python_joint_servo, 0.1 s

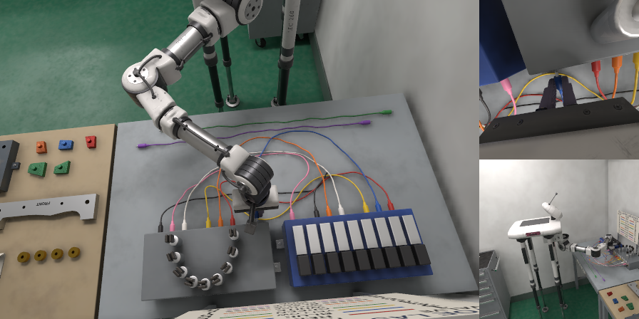R joints 41 87 -90 100 81 -85 48, 782 87 51, 14 2 -99, 19 -98 0, 13. Torso joints 606. Base. Camera 945 106 824, -38 -10 -92, -10 99 -6
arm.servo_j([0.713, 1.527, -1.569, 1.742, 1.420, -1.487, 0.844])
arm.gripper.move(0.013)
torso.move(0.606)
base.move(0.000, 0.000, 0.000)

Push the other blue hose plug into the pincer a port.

arm.servo_j([0.709, 1.527, -1.569, 1.734, 1.420, -1.487, 0.841])
arm.gripper.move(0.000)
